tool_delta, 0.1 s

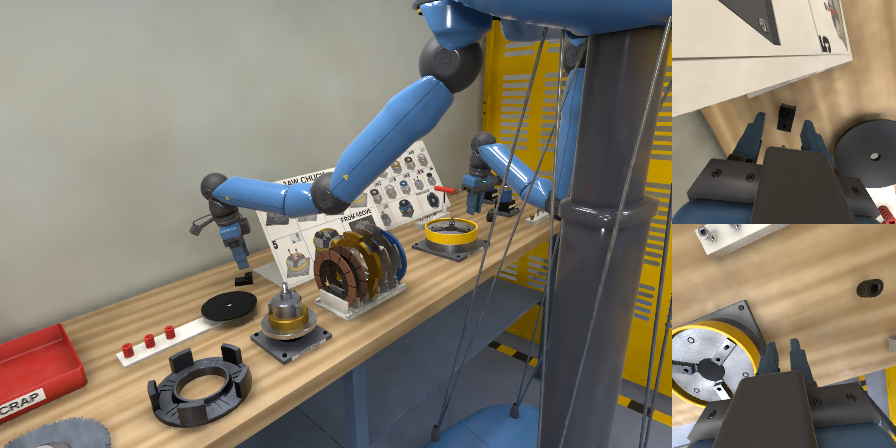R 432 442 1337, -6 99 11, 85 -1 53, 20. L -291 456 1077, 14 97 18, 17 15 -97, 52. Base. Camera 533, -2 33 95, 100 7 0

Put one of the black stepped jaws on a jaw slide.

R500500501 L498501511501500501500 B500500500
